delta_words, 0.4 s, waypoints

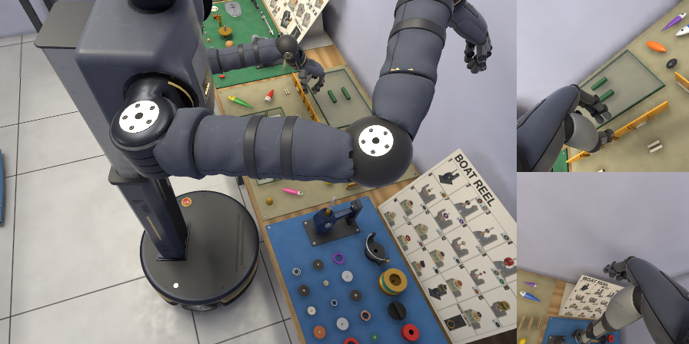R 370 459 553, 0 100 0, 100 0 -1, 96, tips 15 -12 123, 21 106 124, 4 106 125, -13 107 122, -28 104 102. L 210 910 914, 0 100 -1, -95 0 -30, 15, tips 15 -32 125, 24 -62 126, 6 -62 126, -10 -40 66, -22 -40 59. Base. Camera 1764, 2 85 53, 100 -3 0

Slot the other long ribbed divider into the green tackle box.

R right 0 L left 1 down 56 tipaway 1 ccw 1 open 1t500500500i500500500m500500500r500500500l500500500 B500500500
